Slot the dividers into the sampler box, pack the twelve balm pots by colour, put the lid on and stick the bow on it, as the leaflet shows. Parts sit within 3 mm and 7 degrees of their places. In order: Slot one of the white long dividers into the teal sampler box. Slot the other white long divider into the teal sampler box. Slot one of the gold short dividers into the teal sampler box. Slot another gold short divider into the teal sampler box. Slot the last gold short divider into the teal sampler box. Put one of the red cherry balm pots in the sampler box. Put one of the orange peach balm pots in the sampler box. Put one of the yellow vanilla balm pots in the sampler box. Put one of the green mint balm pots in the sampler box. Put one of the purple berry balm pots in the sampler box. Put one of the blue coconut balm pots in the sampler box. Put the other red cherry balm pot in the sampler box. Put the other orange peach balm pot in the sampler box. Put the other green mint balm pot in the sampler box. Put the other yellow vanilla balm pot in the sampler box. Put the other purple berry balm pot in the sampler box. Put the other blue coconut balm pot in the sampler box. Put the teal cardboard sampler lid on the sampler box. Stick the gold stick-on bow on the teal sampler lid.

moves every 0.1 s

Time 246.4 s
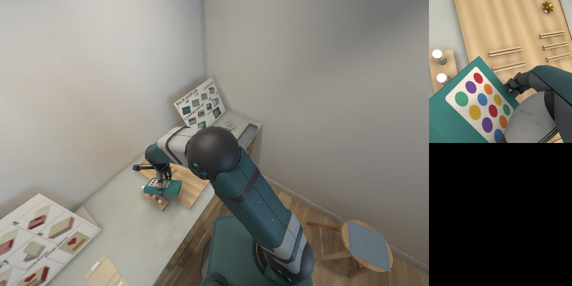C551 R438673319500582443491557582096t515482619i521611621m504611622e500557287 E509551

R483499484507473507500
R483499483508472507500
R483499483508472507500
R484499483509472506500
R485499483509473506500
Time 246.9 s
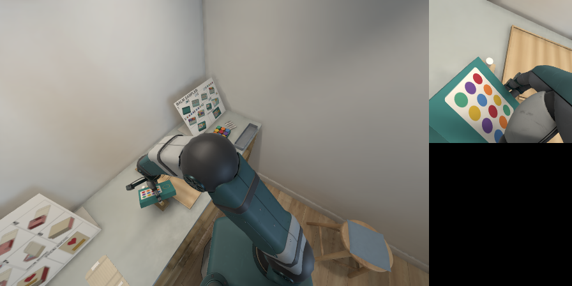C551 R430674312515590460445541573096t514482619i521611621m504610622e498556281 E509551

R484499483510473506500
R484499482510473506500
R485499482511473505500
R485499481511473505500t500505501i500490503m500494501
R485500481512474505500
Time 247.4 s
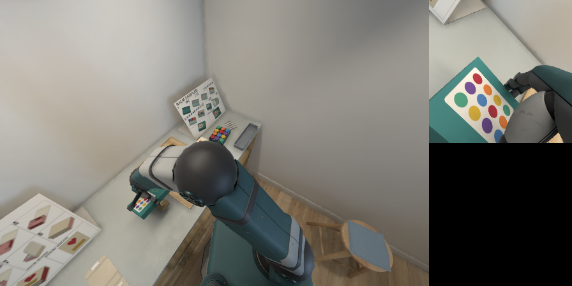C551 R422673304520597488413523544096t514482619i521611621m504610622e497554276 E509551

R485500481513474506500
R485500481513474506500
R486501482513475505500
R489506485512479504500
R492512487509485504500
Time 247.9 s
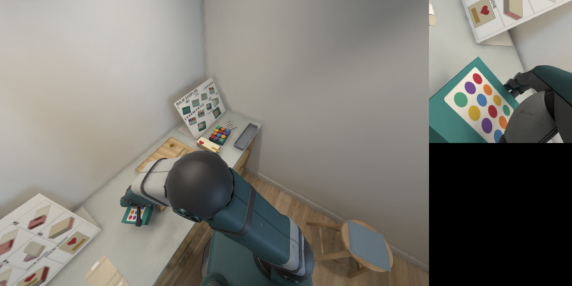C551 R415675298511598517401510508096t515481619i521610621m504610622e495554271 E509551

R496510493505492502500
R498505497
hold
hold
R498496484498500502500
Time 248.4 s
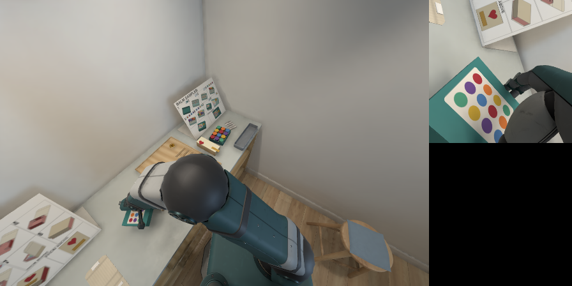C551 R414677296509598520400508503096t515481619i521610621m504610622e493556270 E509551

R495493469496501503500
R493491457494501504500
R492492453494501505500
R493499459494501504500
R495506468495501503500
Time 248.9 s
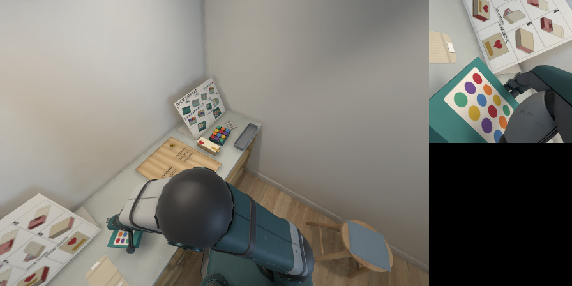C551 R411674278502599511400502504096t515481619i521610621m504610622e494553263 E509551

R497507482t500506502i500492503m500495501
R499503492
hold
hold
R500500500
B500500492
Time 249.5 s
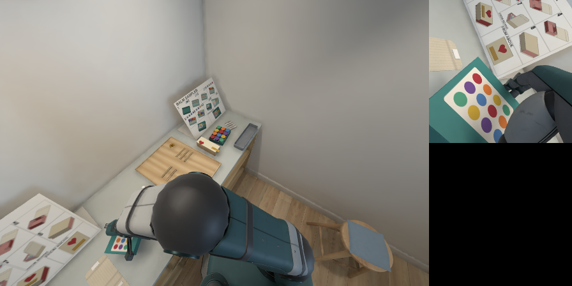C551 R410676273501600509400501505096t515482619i521611621m504610622e492554261 E509551

B500500478
R501500501 B500500460
R501500502 B500500446
B500500434
B500500428
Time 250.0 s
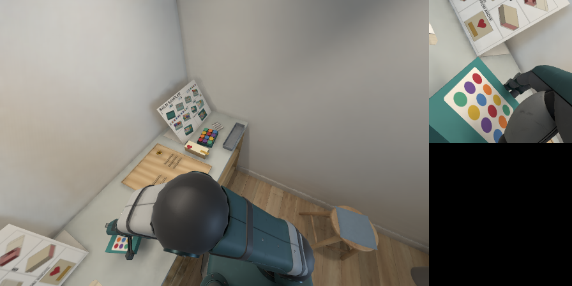C551 R410676273501600509400501505096t515482619i521611621m504610622e492554262 E509551

R500499500 B500500425
B500500428
B500500433
B500500444
B500500457
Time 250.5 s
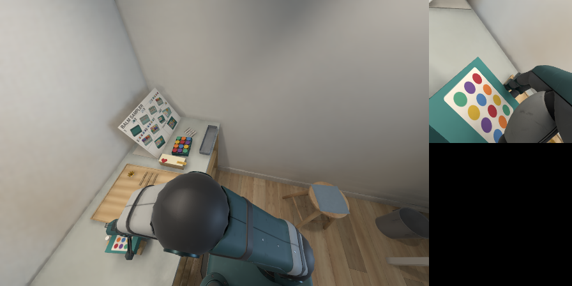C551 R410676273501600509400501505096t515482619i521611621m504610622e492554261 E509551

B500500474
R500500499 B501500489
B506500499
B513500502
B523500501
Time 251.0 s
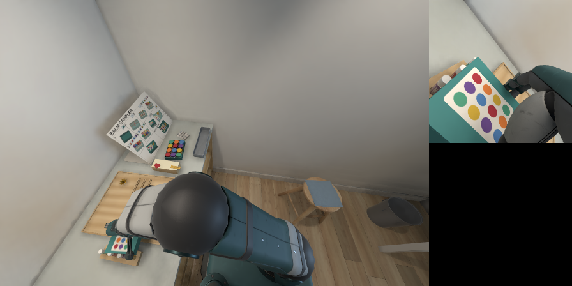C551 R410676273501600509400501505096t515482619i521611621m504610622e492554262 E509551

B531500500
B540500500
B547500500
B554500500
B559500500
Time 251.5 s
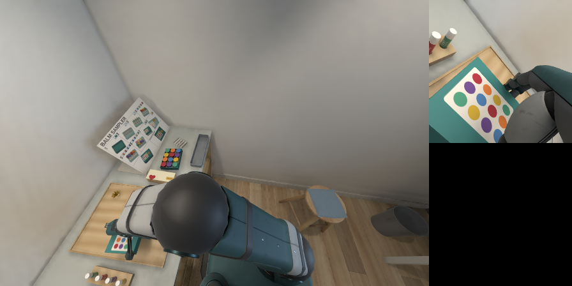C551 R410676273501600509400501505096t515482619i521611621m504610622e492554262 E509551

Rt498506501 B565500500
B569500500
B573500500
B574500500
B575500501
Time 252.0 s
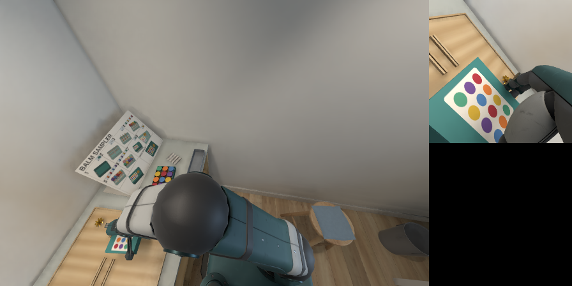C551 R410676273501600509400501505096t515482619i521611621m504610622e492554261 E509551

B575500501
B574500501
B572500500
B568500500
B564500500
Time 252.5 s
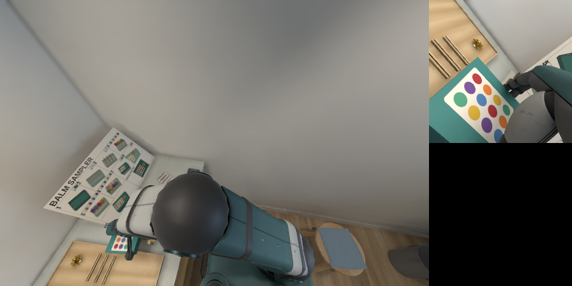C551 R410676273501600509400501505096t515482619i521611621m504610622e493554265 E509551

B558500500
B552500500
B545500500
B538500500
Rt500506502i499492503 B529500500
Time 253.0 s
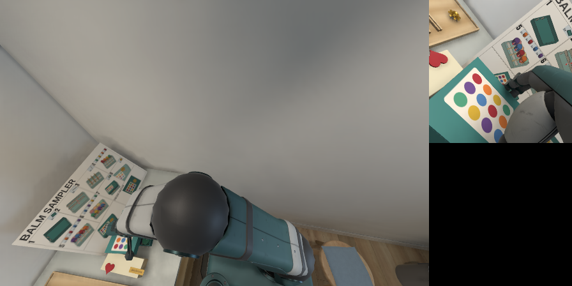C551 R410676273501600509400501505096t515482619i521611621m504610622e492554261 E509551

B521500500
B512500500
hold
hold
hold
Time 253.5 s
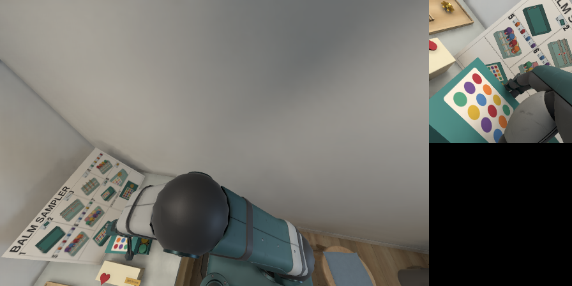C551 R410676273501600509400501505096t515482619i521612621m504611622e492554261 E509551

E506501
E525505
E556510
E591516
E622522
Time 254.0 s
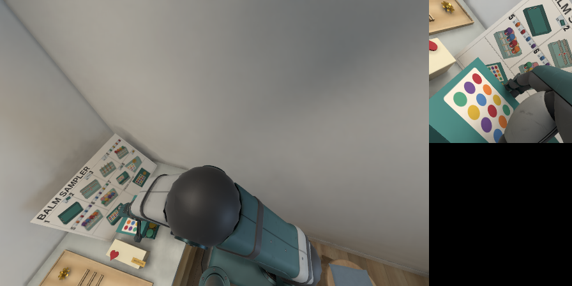C553 R419676288503600509402501522096t515482619i521612621m504611622e498554263 E519553

Rt498506501 E641525
E648527
E642525
E623522
E592517
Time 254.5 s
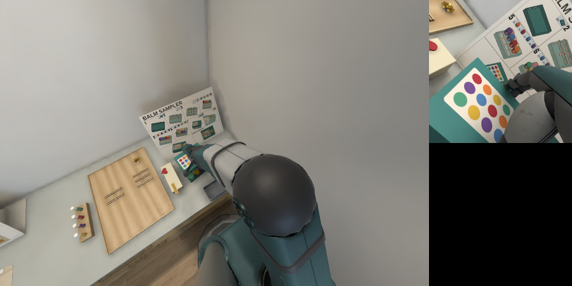C560 R477673329508600505442501581096t515482619i521612621m504611622e520551257 E561560

E555510
hold
hold
hold
hold
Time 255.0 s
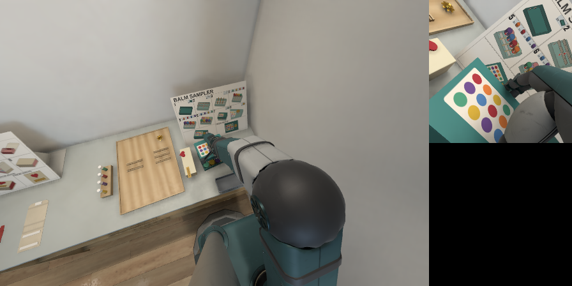C562 R496673332508600503458501591096t515482619i521612621m504611622e524551253 E572562

hold
hold
R500513498
R500526496
R500532496
R500527499
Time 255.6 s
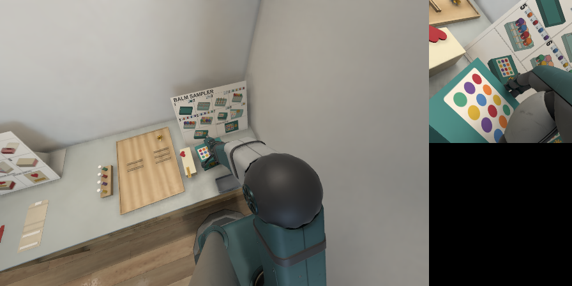C562 R496682331508600503458501591096t515482619i521612621m504611622e523555257 E572562

R501516500
hold
R500500499
hold
hold
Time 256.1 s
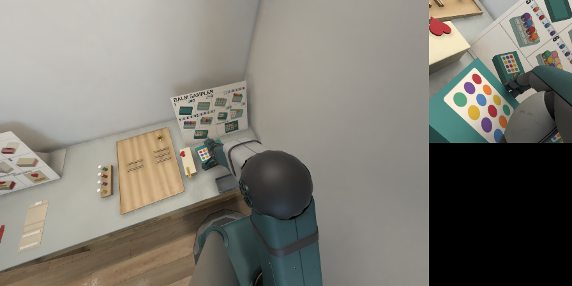C562 R496685331508600503458500591096t515482619i521612621m504611622e522557260 E572562

R501504499500499499500
R501508498i501492502
R501510499
R500510500
R500508500
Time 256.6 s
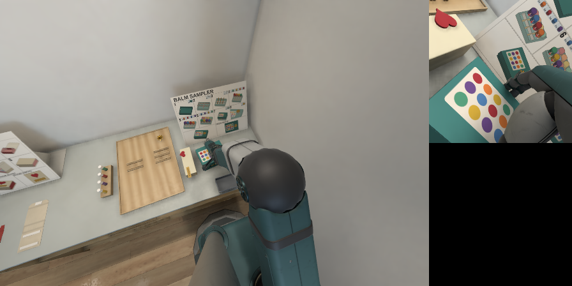C562 R497689330509600503457501590096t515482619i522611621m504611622e521560262 E572562

R500506499
R500503499
R499502499
hold
R500501499501500500500
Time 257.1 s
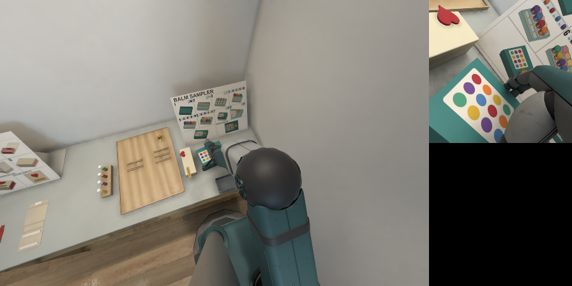C562 R497691330509600503457501590096t515482619i522611621m504611622e521561263 E572562

R501501497
R501502495503500501500
R501506495507500502500
R501509495510500504500t500505501i499492503
R501510497508500503500
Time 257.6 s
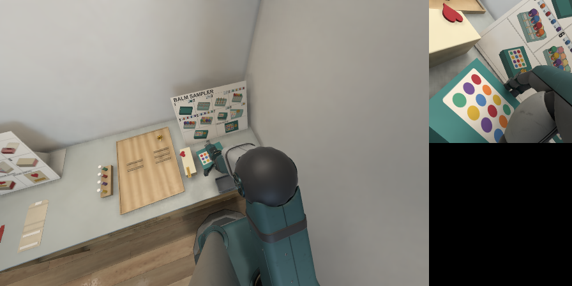C562 R497693329505599514458490590096t514483619i521611621m504611622e521562264 E572562

R500509499
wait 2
Rt502504502i500494502m500496501
R500502500t500501501i500498501m500498501
Rt499499499i500501499m500501499
Rt502497499i500503498m500503498
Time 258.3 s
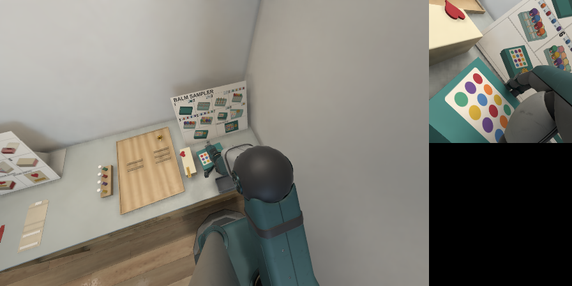C562 R497695329505599515457488590096t515481619i521612621m504611622e520564265 E572562

Rt504495498i500505497m500505497
Rt500497498m500504497
Rt502497498
Rt496500499i500502498m500503498
Rt499499500
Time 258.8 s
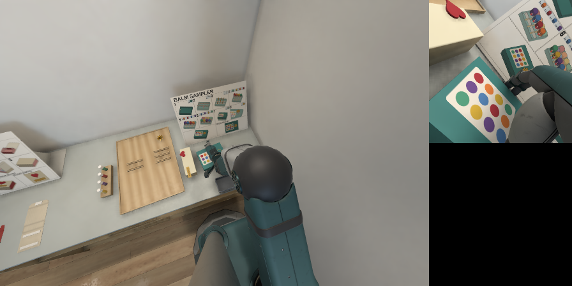C562 R497695329505599515457488590096t517476616i521617617m504617618e520565265 E572562

Rt499499499
R500497499m500501499
R500484499t500499499
R500469500
R500463500m500501500
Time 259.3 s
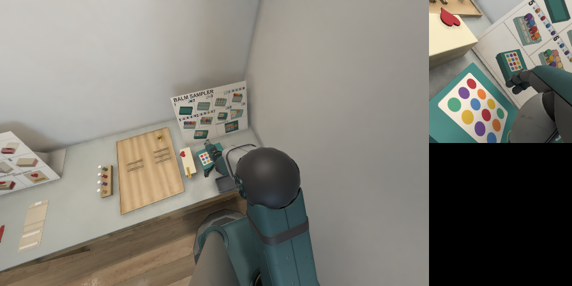C562 R497689328505599515457488590096t515475615i521618616m504619617e521560262 E572562

R500466500
R500480500
R500492500
hold
hold
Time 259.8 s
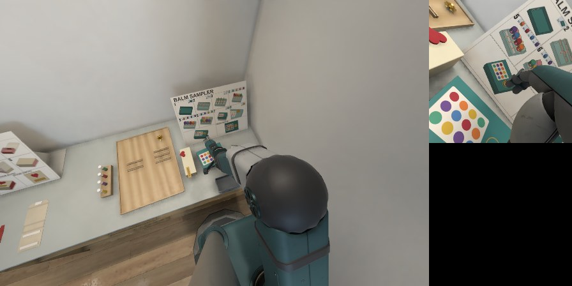C562 R497680329505599515457488590096t515475615i521618616m504620617e523554256 E572562

R500500500
hold
hold
R501500501
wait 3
Rm500499501
Rt500502502i498497503m500485502
Rt503506505i496492506m501447493
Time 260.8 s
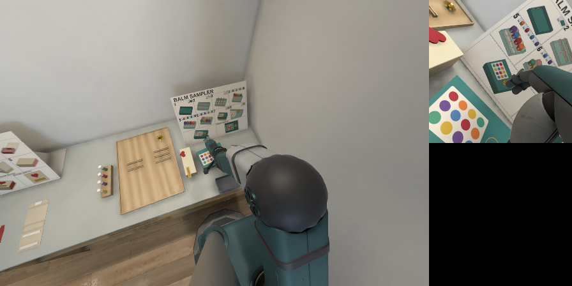C562 R497680329505599515457488590096t515475616i521618616m504616618e523554257 E572562

Rt501511507i495488507m502431471
Rt501511506i496489505m502444457
Rt499508503
Rt499504501m501494486
Rm500499494
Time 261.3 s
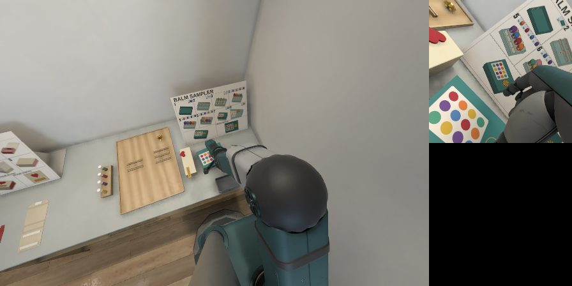C562 R497680329505599515457488590072t516488623i515606623m506544578e523554257 E572562

hold
hold
hold
B495500500
B485500500
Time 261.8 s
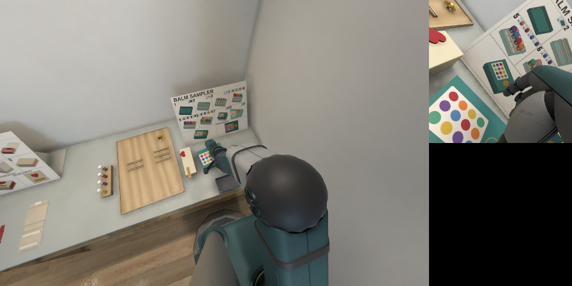C562 R497680329505599515457488590072t515488623i515606624m506544575e523554256 E572562

B473500499
B461500499
B451500499
B443500499
B438500499
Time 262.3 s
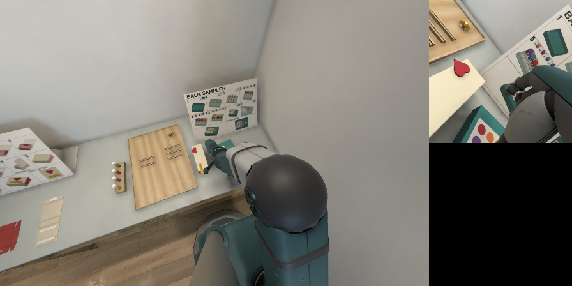C562 R497680329505599515457488590072t515488623i515606624m506544575e520554256 E572562

B433500499
B430500499
B429500499
B430500499
B434500499
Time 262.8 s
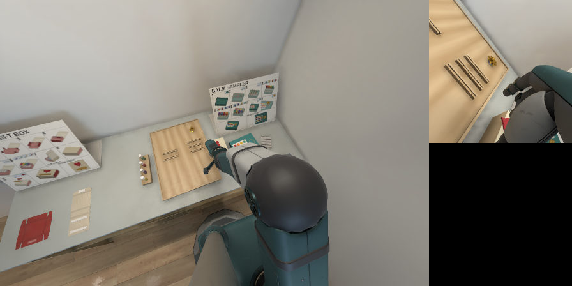C562 R497680329505599515457488590072t515488623i515606624m506544575e523554257 E572562

B439500499
B447500499
B456500499
B466500500
B477500500
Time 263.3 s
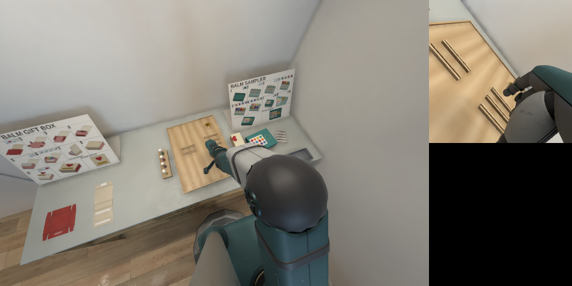C562 R497680329505599515457488590072t515488623i515606624m506544575e524554257 E572562

B489500500
hold
hold
hold
hold
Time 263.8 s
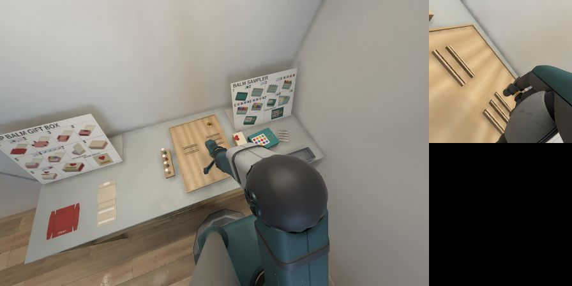C562 R497680329505599515457488590072t515488623i515606624m506544575e523554257 E572562

hold
hold
hold
hold
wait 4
R499499516499502500500t500504501i500496501
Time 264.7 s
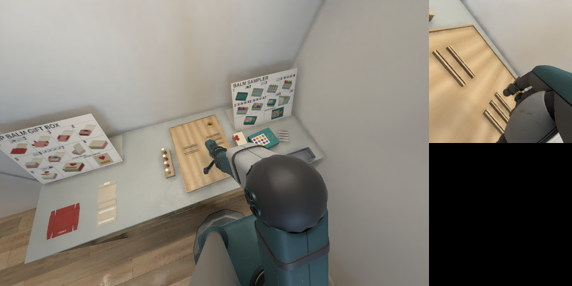C562 R497680329505599515457488590072t515488623i515606624m506544575e523554257 E572562

R498497532498504501500t500518502i500482502
R497497546497505502500
R497496552496505502500t500514501i500486501
R497496556496506502500t500511500i500489500
R497496556496505502500t500501500i500499500
